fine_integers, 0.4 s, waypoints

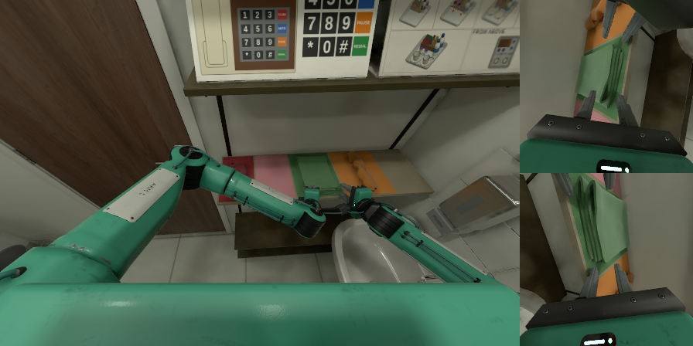R 530 -341 1039, 87 15 -47, 47 3 88, 30. L 507 -211 1048, 79 -33 -52, -56 -3 -83, 40. Base. Head 0 50. Camera 131 -3 1624, 64 0 -77, 0 -100 0
52992,-34097,103886,14902,16843,10600,3034,50685,-21058,104849,-15752,18232,-12119,3972,0,0,0,-4,8719

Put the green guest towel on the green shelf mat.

55432,-34091,103056,14998,16336,10166,3034,50682,-21055,104822,-15776,18232,-12122,4024,8,-6,-3,-4,8715
